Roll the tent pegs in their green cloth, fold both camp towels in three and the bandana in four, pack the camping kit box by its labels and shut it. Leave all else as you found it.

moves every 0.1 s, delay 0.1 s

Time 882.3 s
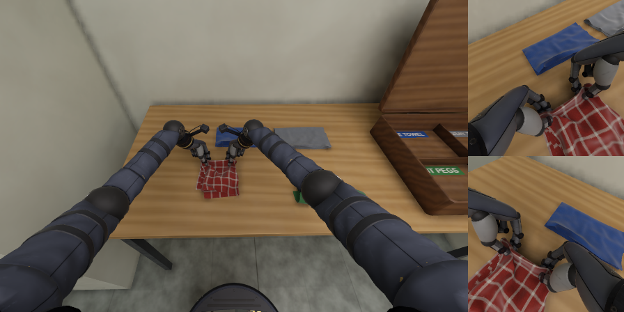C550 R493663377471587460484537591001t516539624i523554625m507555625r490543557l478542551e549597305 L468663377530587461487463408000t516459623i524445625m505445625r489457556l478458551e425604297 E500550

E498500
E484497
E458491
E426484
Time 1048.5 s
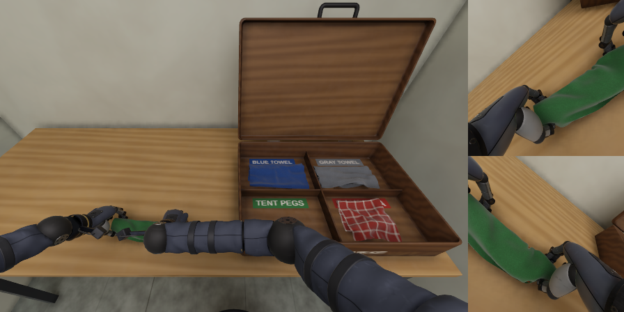C545 R444669323493600499497501600023t516530623i523566624m506570624r491540559l479539554e529608292 L394669326505600498487498401027t516470623i524429625m506428624r490460560l479460554e363576241 E500545

Rt500505499i500495500m500495500r499501498l500501498e500498503 L501500500t500494499i499506500m500504500r500499498l500499498
Rt500505500i500496500m500496500 Lt500494498i499506499m500504499r500499498l500499498
Rt500505499i500496499m500496499r500501499l500501499 L501500500t500495499i500506499m500504499
Rt500504499i500496499m500496499r500501499l500501499 Lt500495499r500499499l500499499
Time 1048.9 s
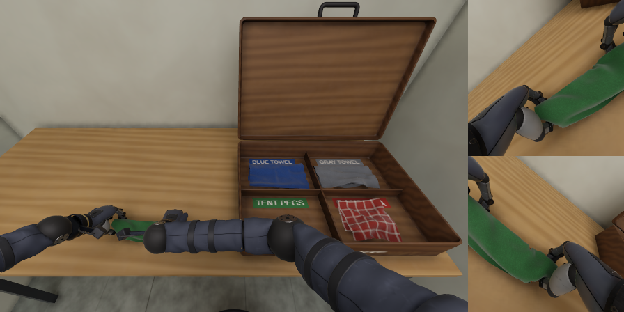C545 R444669322493600498497501600012t516535622i523561624m506564623r490541557l479540552e529607292 L394669326505600498487498401016t516465622i523434624m506433623r490460557l478459551e363576241 E500545

R499500500t500504499i500496500m500496500 Lm500502500
Rr500501499l500501499 Lt500496499i500504499m500502500r499498499
R500500500t500504500i500497500m500498500r500501499 Lm500502500
Rt500505499i499497499m500497499r500502499 Lt500496500m500502500
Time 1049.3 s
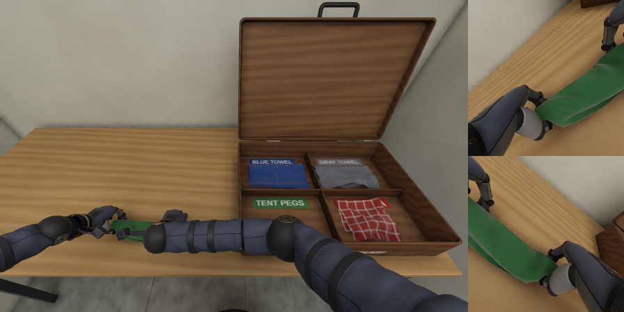C545 R444669322493600498497502600007t516538622i523558624m506561624r490542556l478542551e528607292 L394669326505600498487498401011t516462621i524437624m506435623r490458556l478458551e363576241 E500545

Ri499497499 Li499503500m500502500
Rt500505499i500497500m500497500
Lt500496499i499504500m500502500
R501501501i500497500m499497500 Li500504499m500502500
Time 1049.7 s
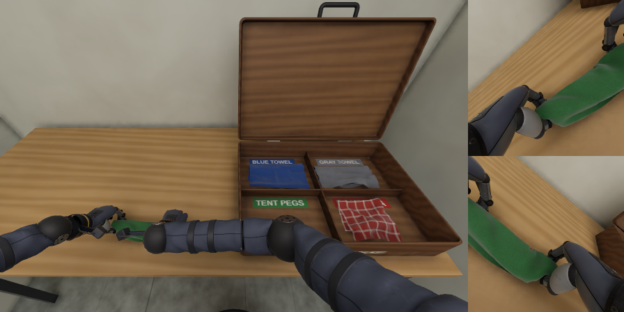C545 R444669322493600498497502600005t516538622i523556624m507560624r490543556l478542550e528607292 L394668326505600498487498401007t516460622i523438624m506438623r490458556l478458551e363576241 E500545

Rt500506498i499496499m499496499 Lt501496499i500505499m500502500
Rt500507498i499496499m500496499 Lm500502500
Ri499496499m500496499 Lt500496499m500502500
Rm500496499 Lt500496499i500504499m500502500
Ri500496499
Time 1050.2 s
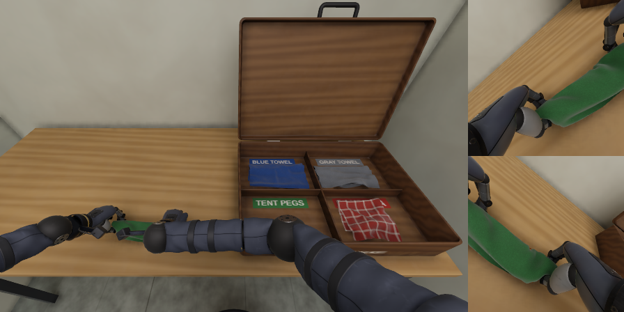C545 R444668323493600498497502600004t516538623i523555625m506558624r490543556l478542550e529607293 L394668326505600498487498401002t516458621i523441624m506440623r490458556l478458551e363576241 E500545

R501500500t500508498m500496499 L500499500i499504499m500502500
R500497500i500495498 L501495500499500500500t501496499i499504499
R500493500499500500500m500495498 L501491500i499504499
R499490500t501509497 L501489500499500500500i500504499m500501499
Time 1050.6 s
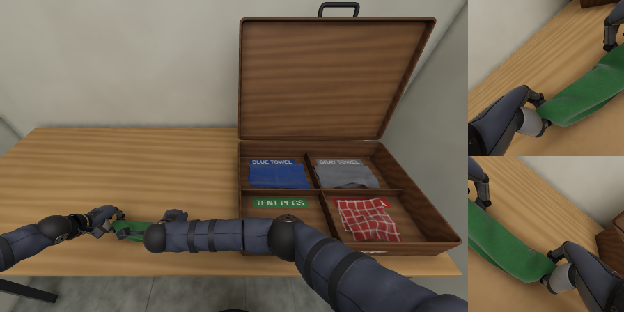C545 R444668322493600498497502600002t516539623i524554624m506557624r490543556l478542550e529607293 L394667325505600497487498401000t516457621i523442624m506442623r490458556l478458551e363575241 E500545

R500489500499500500500i499495499 L502489501499500500500t500496499i500504499
R499489500498500500500 L501490501498500501500m500501500
R499490501497500500500 L501490500497500501500i499504499
R499490500496500500500t500509497m499496499 L501490500497500500500m500501500
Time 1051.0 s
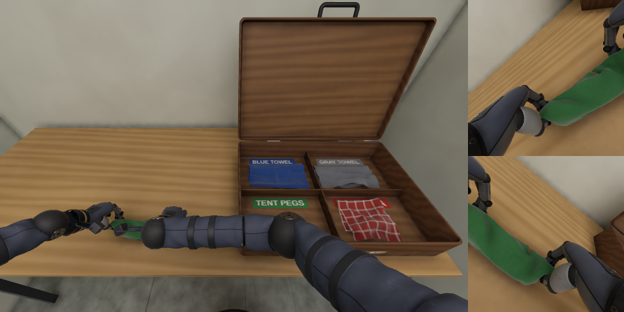C545 R444663323493600495497505600001t516539623i524554625m506556624r490543556l478542550e529606294 L394663326504600494487495401000t515456622i523443624m506443623r490458556l478458551e362572241 E500545

R499490500497500500500 L501490501497500500500t501495499m500502500
R499490501497500500500 L501490501497500500500i500504499
R499490501497500500500i498494498 L501490501497500500500i500505499
R500489501496500500500 L501490500496500501500t501494498i499506499m500502499
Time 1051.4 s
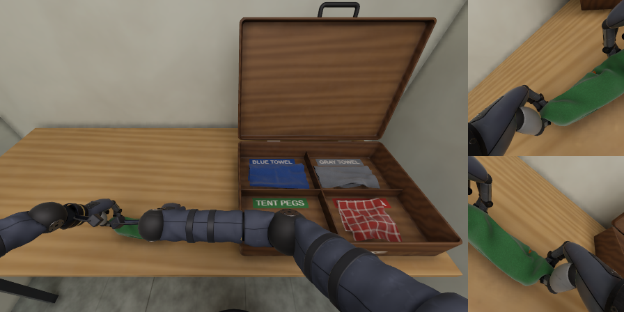C545 R443659323493599490497510599001t515539623i524554625m506556624r490543556l478542550e529604295 L395658326504599490487491401000t515456622i524443625m506443624r490458556l478458551e362570242 E500545

R500489500495500500500t501510497 L501489500495500501500m500503499
R500490500495500500500e500492506 L501489501495500501500i499506498
R500489501496500500500m500496499e499489508 L501490501495500500500t501493497
R500489501496500500500e499489508 L501490501495500500500
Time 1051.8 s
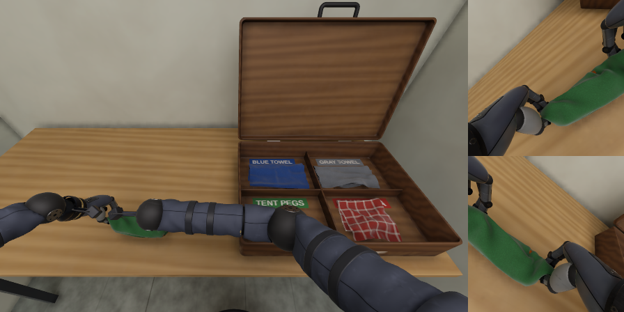C545 R443654323493598484497516599001t515539623i523554625m506555624r490543556l478542550e528601298 L395654326503599483487484402000t515456623i524444625m506444624r490458556l478458551e362570243 E500545

R500491501496500500500e499491506 L500491501496500501500
R500495500m500496498 L501494500
R500498500499500500500
Rt501511496
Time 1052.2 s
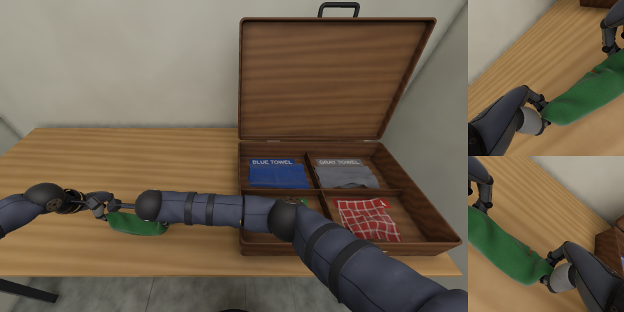C545 R443651323494598480497520598001t515538624i523554625m506555624r490543556l478542550e528599299 L395651326502598479488479403000t515456622i524444625m506445624r490458556l478458551e362570243 E500545

L500500500
R501497501 L501498501
R504491503499500500500 L504491502499500500500
R507486504497500500500e506487511 L507485503497500500500
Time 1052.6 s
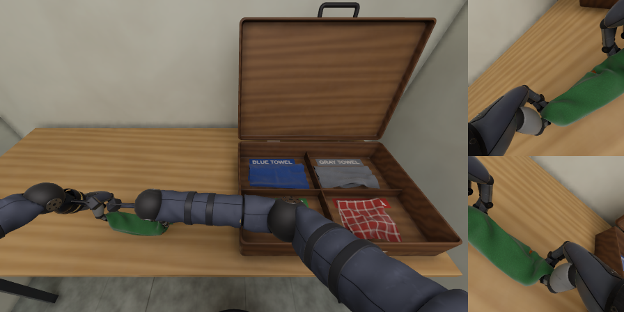C545 R444651323494598479497521598001t515538624i523554625m506555624r490543556l478542550e529598300 L395650326502598478488479403000t515456622i524444625m506445624r490458556l478458551e362570244 E500545

R508484504496500500500e507483513 L508484504497500500500
R507484504497499500500e507485511 L508484504497500500500
R507484504497499500500e507484511 L507484503497500501500
R508484504497500500500e508484511 L508484504497500501500
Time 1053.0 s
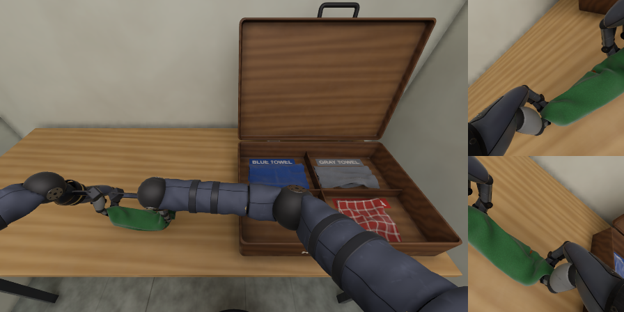C545 R447644325494596474496525597001t515538624i523554625m506555624r490543556l478542550e532591305 L398643328502597474488475404000t515456622i524444625m506445624r490458556l478458551e362571246 E500545

R512485505497500500500e511486510 L512485505497500500500
R515487506e514485511 L515487505
R516487507498500500500e515484511 L516487506498499500500e503505511
R516487506e515489508 L517487506
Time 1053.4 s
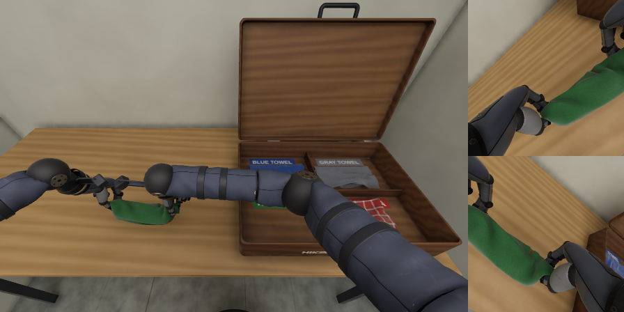C545 R452638327494596471496528596001t515538624i523554625m506555624r490543556l478542550e538584310 L403637330502596471488471405000t515456622i524444625m506445623r490458556l478458551e364574250 E500545

R516487506498499500500e515492506 L516487506498500501500
R516487505498499500500e515493505 L516488505
R516487506498500500500e514486507 L516487505498500500500
R516488506498500500500e514482508 L517487505
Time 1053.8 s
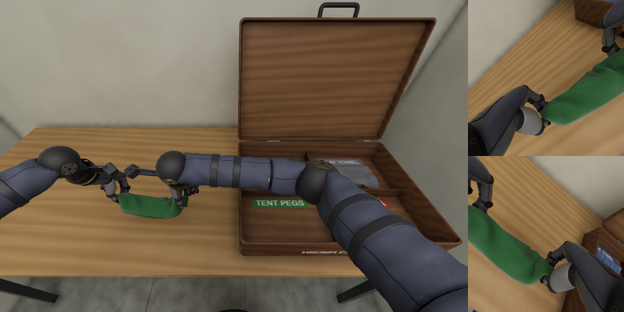C545 R459632329494595469496531595001t515538624i523554625m506555624r490543556l478542550e545580312 L410632332501595468489469406000t515456622i524444625m506445623r490458556l478458551e366577256 E500545

R519490506 L520490505499499500500
R522492506499499500500 L522493505499499500500
R523493506 L524493505
R524493506498500500500 L524493505499500500500
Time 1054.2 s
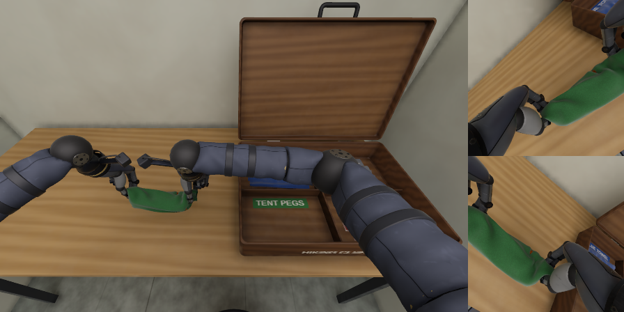C545 R468628332494594467495533594001t515538624i523554625m506555624r490543556l478542550e554577314 L419628334502594467490467406000t515456622i524444625m506445623r490458556l478458551e370581263 E500545

R523493506 L523493505
R522493506499499499500 L523493505499500500500
R522493506 L523493505499499501500
R523493506499499500500 L523493505499499500500
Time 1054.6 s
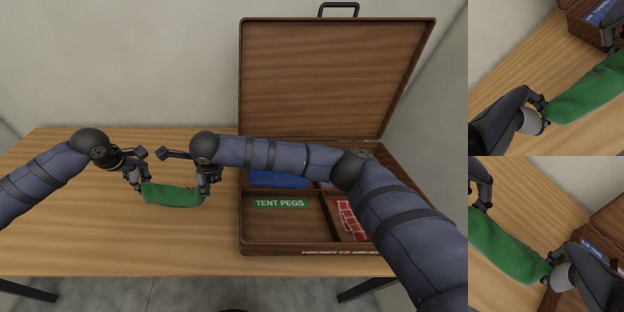C545 R478625335495594465495534594001t515538624i523554625m506555624r490543556l478542550e563575314 L429625337502594465490466407000t515456622i524444625m506445623r490458556l478458551e375585271 E500545

R523493506e521493499 L523493505499500500500
R519494505499500500500 L519494505499500500500
R510496502 L510496502
hold
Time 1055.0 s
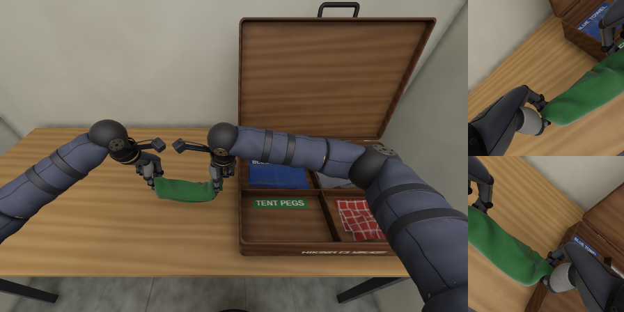C545 R486622337495593464494535593001t515538624i523554625m506555624r490543556l478542550e570573314 L438622339502593464491464407000t515456622i524444625m506445623r490458556l478458551e379587277 E500545

L499500499
hold
hold
hold
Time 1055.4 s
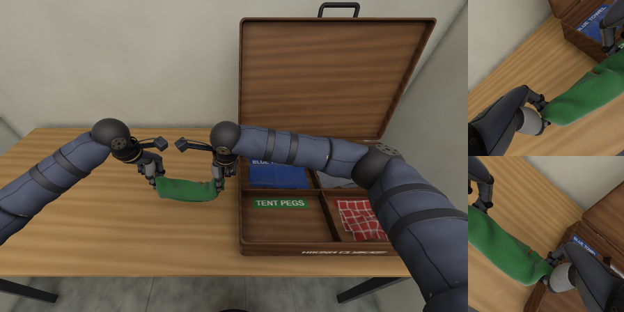C545 R486622337495593464494535593001t515538624i523554625m506555624r490543556l478542550e570573314 L438622339502593464491464407000t515456622i524444625m506445623r490458556l478458551e380587277 E500545

R501500500 L502500500
hold
hold
hold
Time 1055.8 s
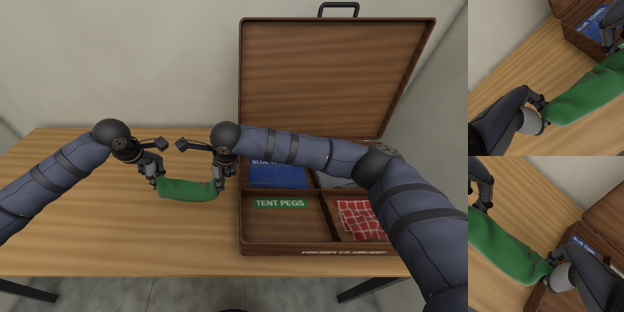C545 R487622337495593464494535593001t515538624i523554625m506555624r490543556l478542550e570573314 L438622339502593464491464407000t515456622i524444625m506445623r490458556l478458551e380587277 E500545

hold
hold
hold
hold
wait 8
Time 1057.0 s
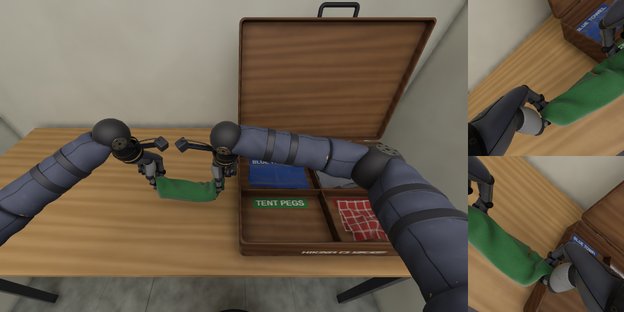C545 R487622337495593464494536593001t515538624i523554625m506555624r490543556l478542550e570573314 L438622339502593464491464407000t515456622i524444625m506445623r490458556l478458551e380587277 E500545

R509500501 L510500501
R519500503 L520500502
R524499504 L524499503
R524499504 L524499503500499501500
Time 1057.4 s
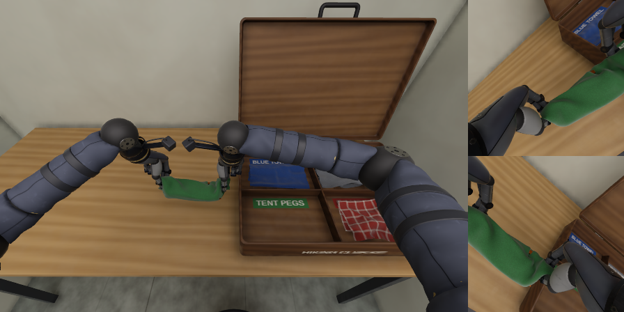C545 R493622338495593464495535593001t515538624i523554625m506555624r490543556l478542550e576574312 L445622340502593464491464407000t515456622i524444625m506445623r490458556l478458551e384589281 E500545

R523500503500499500500 L524500503
R522500503 L523500502
R522499503 L522499502
R522499503 L523499503
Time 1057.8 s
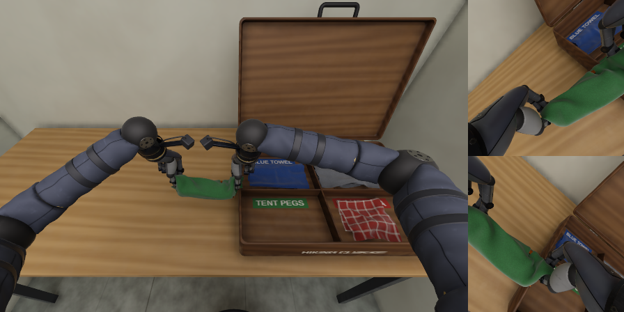C545 R503622340496593464494535593001t515538624i523554625m506555624r490543556l478542550e585574309 L455622341502593464492464407000t515456622i524444625m506445623r490458556l478458551e391591287 E500545

R523500503 L524500503
R523500503e519496492 L524500503
R523500503499499500500e518495492 L524500502500499500500
R524500502 L524500501
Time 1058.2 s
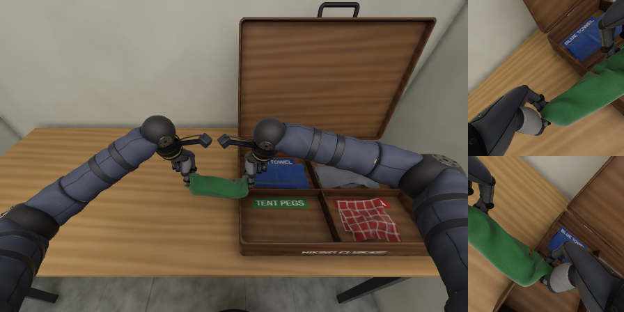C545 R513623341496593464493536593001t515538624i523554625m506555624r490543556l478542550e593572306 L465622342502593464492464407000t515456622i524444625m506445623r490458556l478458551e399593293 E500545

R524500502 L524500501
R524500502 L525501501
R524501502 L525501501
R525501501 L524500501
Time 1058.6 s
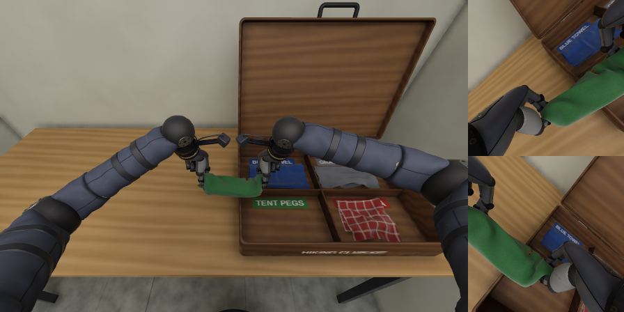C545 R524623342496593464493536593001t515538624i523554625m506555624r490543556l478542550e601572301 L476623343502593464493464407000t515456622i524444625m506445623r490458556l478458551e407594298 E500545

R525501501499499500500 L524500501499499499500
R524501502 L525501501
R524501502 L525501502500500500500
R524500502 L525500502
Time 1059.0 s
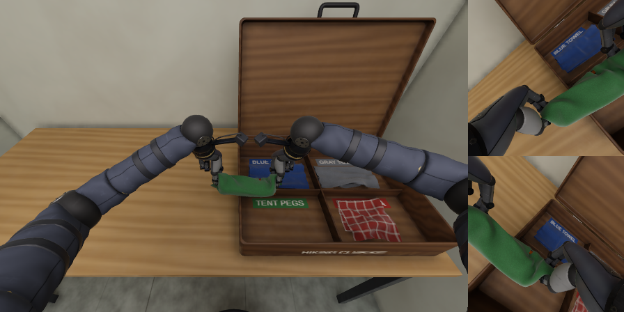C545 R535623343496593463492537593001t515538624i523554625m506555624r490543556l478542550e608572295 L487623344503593463493463407000t515456622i524444625m506445623r490458556l478458551e416595302 E500545

R524500502 L525500501500500500500e520497509
R524500502e514494488 L524501501e519497508
R523501501 L523501501
R521500501 L521500501
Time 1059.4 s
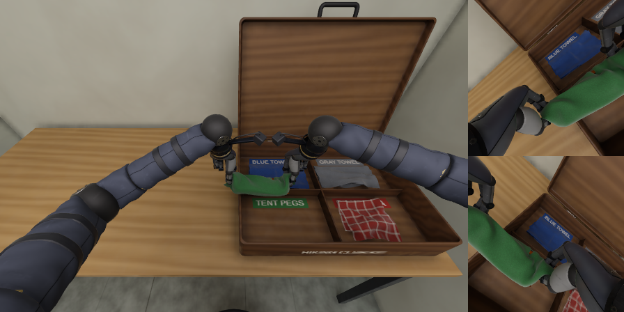C545 R545624344496593463492537593001t515538624i523554625m506555624r490543556l478542550e614570290 L497623344502593463493463407000t515456622i524444625m506445623r490458556l478458551e425593305 E500545

R520501500 L520500501e515493507
R520501501 L520501500e512487509
R520501501 L520501500e511485509
R520500501 L520501501e513486508
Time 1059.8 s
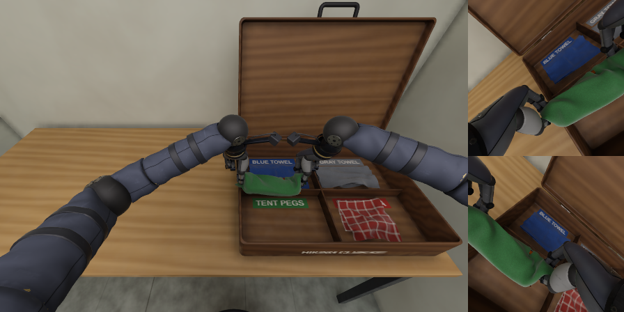C545 R554624344496593463492537593001t515538624i523554625m506555624r490543556l478542550e619569285 L506624345502593463493463407000t515456622i524444625m506445623r490458556l478458551e431589308 E500545

R520500501 L520500501e516491506
R520501500 L520500500e518495504
R520501500 L520501500
R520501501 L520502501
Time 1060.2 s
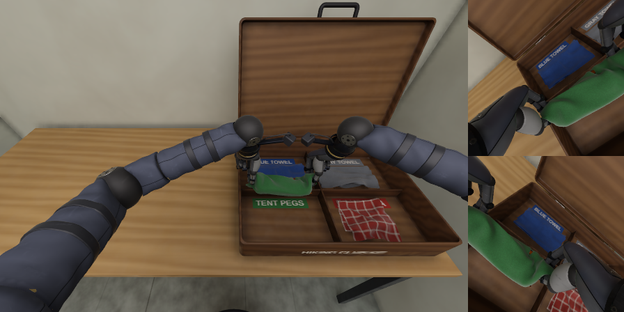C545 R563625345496593463492537593001t515538624i523554625m506555624r490543556l478542550e622568280 L515625345502593463493463407000t515456622i524444625m506445623r490458556l478458551e438586310 E500545

R518505500 L518505500
R516510500 L516509500
R514511500 L515511500
R513511499 L514511500
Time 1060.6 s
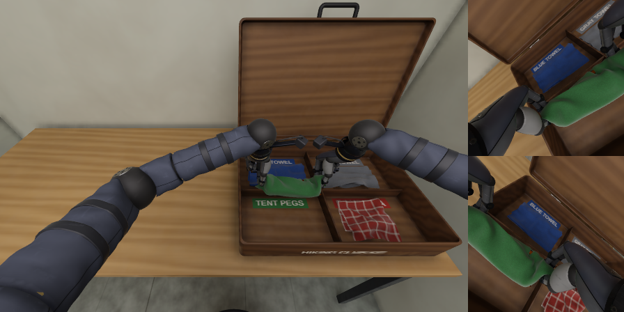C545 R571628345496593463492537593001t515538624i523554625m506555624r490543556l478542550e624568277 L523628345502593463493463407000t515456622i524444625m506445623r490458556l478458551e445587310 E500545

R508513499 L508513499
R503516500 L503516499
R499517500 L499517500
R499516500 L499517500
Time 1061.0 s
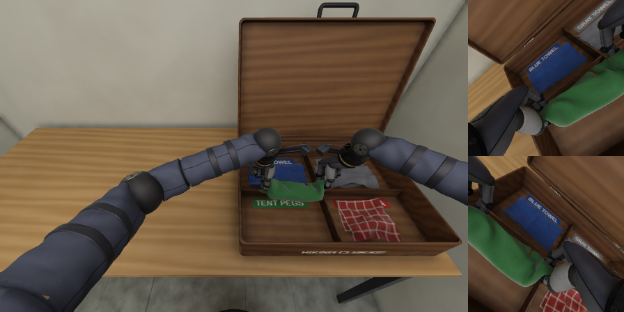C545 R573635345496593463492537593001t515538624i523554625m506555624r490543556l478542550e625570276 L525635345502593463493463407000t515456622i524444625m506445623r490458556l478458551e448590309 E500545

R499516500 L499517500
R500517499 L500516500
R500519498 L500518498
R500521496 L500521496
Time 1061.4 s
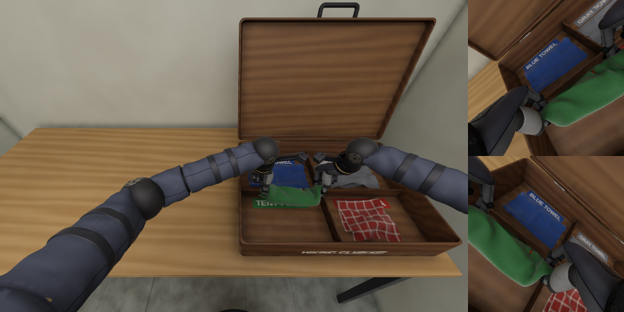C545 R573643345496593463492537593001t515538624i523554625m506555624r490543556l478542550e624573276 L525643345503593463493463407000t515456622i524444625m506445623r490458556l478458551e448593307 E500545

R500522496 L500523496
R499521496 L500521496e500506497
R499512498 L500512497
R500504499
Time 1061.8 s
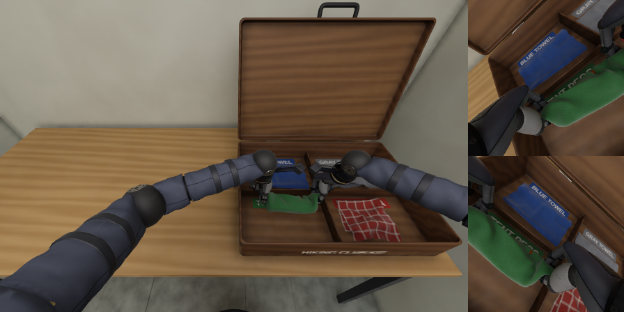C545 R573651343496593462492537593001t515538624i523554625m506555624r490543556l478542550e623576275 L525651343502593463493463407000t515456622i524444625m506445623r490458556l478458551e448596305 E500545

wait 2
L500500500
hold
R499498500
hold
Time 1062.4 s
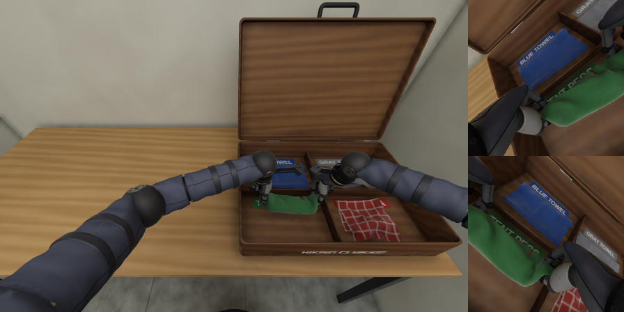C545 R573651343496593463492537593001t515538624i523554625m506555624r490543556l478542550e623576275 L525651343503593463493463407000t515456622i524444625m506445623r490458556l478458551e448596305 E500545

hold
hold
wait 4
R499503497501500500500 L499503497501500500500
R499507494502500500500 L499507494502500500500
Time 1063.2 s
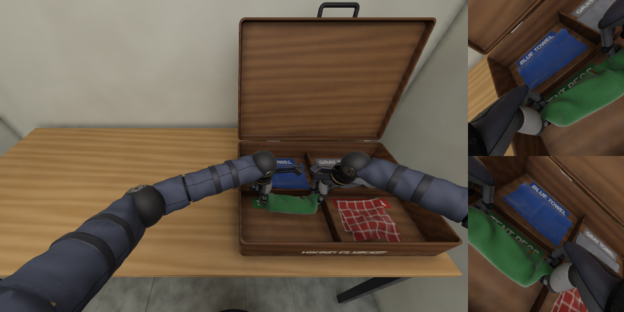C545 R573651343496593463492537593001t515538624i523554625m506555624r490543556l478542550e623576275 L525651343503593463493463407000t515456622i524444625m506445623r490458556l478458551e447597305 E500545

R499509492503500500500 L499509492503500500500
R499509493503500500500e503499495 L499509492503500499500
R499509493503500500500 L499509493503500499500
R499509493503500501500 L498509494503500500500
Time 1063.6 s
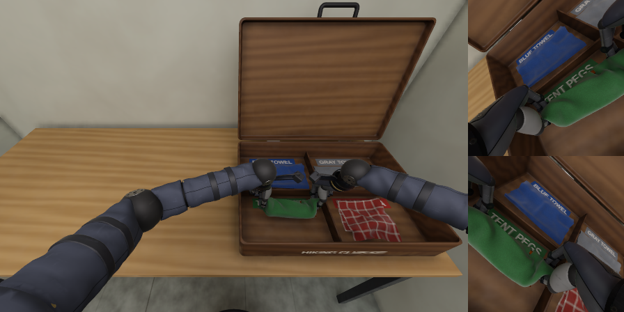C545 R572655340496594467492533594001t515538624i523554625m506555624r490543556l478542550e625577273 L525655340503594467493467406000t515456622i524444625m506445623r490458556l478458551e445600303 E500545

R499509493504500501500 L498509494504500500500
R500508494505500500500 L498507494505500500500
R500507493505500500500 L498507493505500500500
R500507493505500501500 L498507493505500499500
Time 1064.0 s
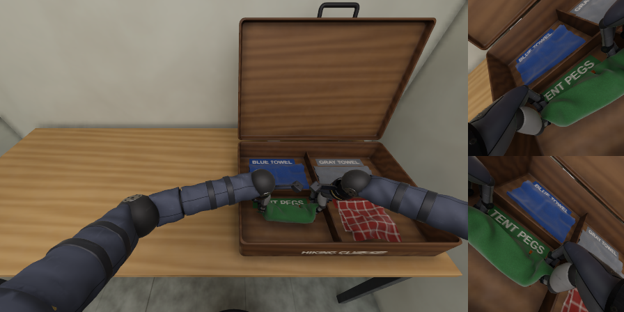C545 R572659338495596473492526596001t515539623i523554625m506555624r490543556l478542550e626578269 L524659338503596473493474404000t515456622i524444625m506445623r490458556l478458551e443603301 E500545

R500507494506500501500 L498507494505500499500
R500507494506500500500 L499507494505500500500
R500505494505500500500 L499507494505500500500
R500505495505500501500 L499505496506500500500
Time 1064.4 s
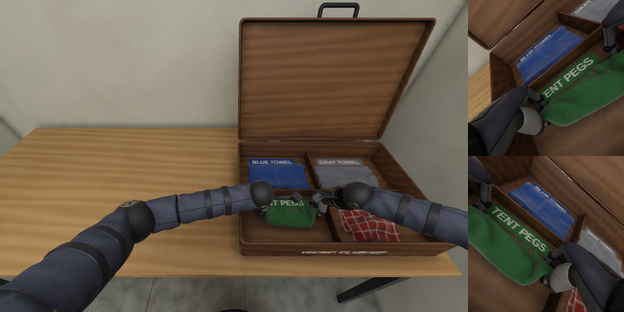C545 R572662335495598481492518598001t515539623i523554625m506555624r490543556l478542550e628578265 L523662335504598481493481402000t515456622i524444625m506445623r490458556l478458551e441605299 E500545

R501505496505500501500 L499504497506500500500
R501505496505500500500 L499505496505500499500
R500505496505500500500 L499506496505500499500t501493498
R500505497505500500500 L499505496505500500500
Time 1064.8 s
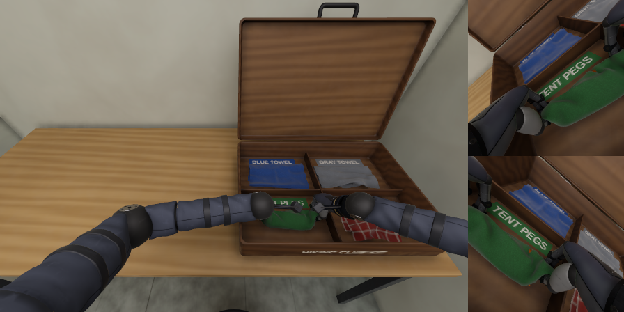C545 R572665334494599489491511599001t515539623i523554625m506555624r490543556l478542550e629579262 L523665334505599489493489401000t515456622i524444625m506445624r490458556l478458551e439607298 E500545

R500503498 L499503497503500500500
R500501499501500500500
Lm500503499
R500500500
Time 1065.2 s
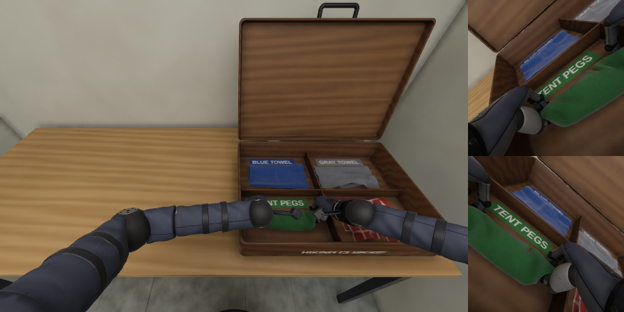C545 R572666333494600493491507599001t515539623i523554625m506555624r490543556l478542550e629580261 L523666334505600493493493400000t515456622i524444625m506444624r490458556l478458551e439608297 E500545

Li499506498
Rr499500500 Lr500499500
Rt501505498i500498499m500500499r499499502l500499501 Lt501498499i499502499m500499500r500500501l500501501
R501500500t500495500i501507500m500507500r500498506l501498505 Lt500510501i499494500m500492501r501503503l501502503
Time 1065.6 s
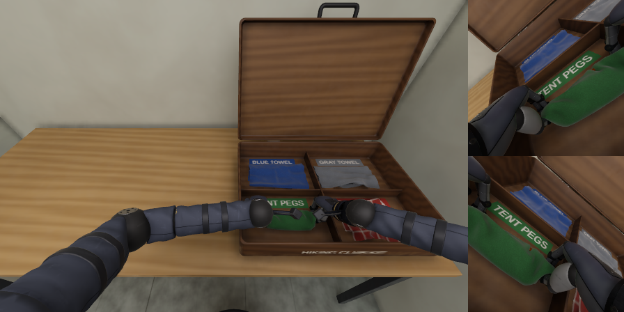C545 R573666333494600492491507599001t515539623i523554625m506555624r490543556l478542550e629580261 L523666334505600493493493400000t515456623i524444625m506444624r490457556l478458551e439608297 E500545

Rt500487501i501514500m500513501 Lt500518502i500488500m500487501r500503507l501501505
Rt500485501i500515500m500512501r500499507l501499507 Lt500519502i500488500r500501508l500501504
Rt500490501i500509500r500499505 Lm500494501
Rr500499503 Lt500505500l500500502
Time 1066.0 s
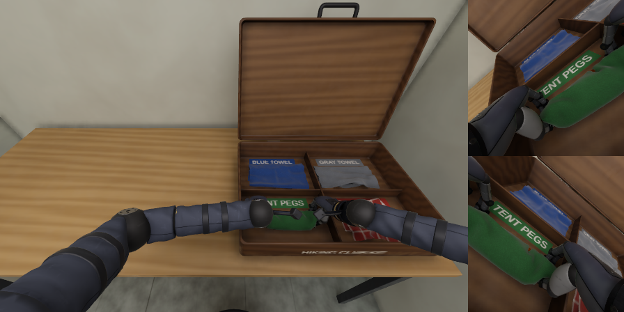C545 R573666333494600492491507599027t515526624i524568625m506568625r490541564l479539558e629580261 L523666334505600493493493401026t515473624i524432625m506432625r490460564l478460556e439608297 E500545

Rr500500502l500500501 Lt500501500m500499500r500500501
Rr500500501 Lr500500501
Ll500500502
hold
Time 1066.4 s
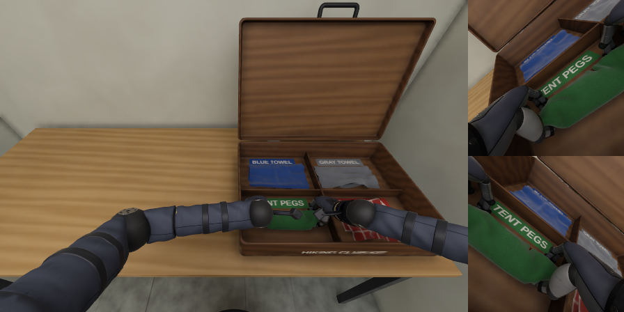C545 R573666333494600492491507599031t515524624i524569625m506569625r490540566l479539559e629580261 L523666334505600493493493400030t515476624i524431625m506431625r490460566l478460559e439608297 E500545

hold
Ll501501501
hold
L499500500
hold
L499500500
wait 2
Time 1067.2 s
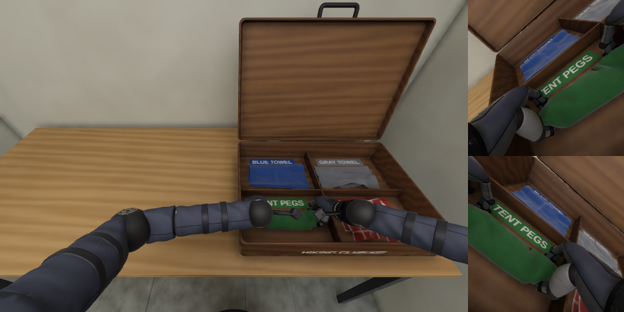C545 R573666333494600492491507599031t515524624i524569625m506569625r490540566l479539559e629580261 L522666334505600493493493400030t515476624i524431625m506431625r490460566l479461560e439608297 E500545

Rt500498500i500502500m500502500 L499499500t500502500i500498500m500498500
R501499500t500490500i500510500m500510500 Lt500510500i500490500m500490500
Rt500482500i500518500m500518500 L499499500t500518500i500482500m500482500
Rt500482500i500518500m500518500 Lt500518500i500483500m500482500
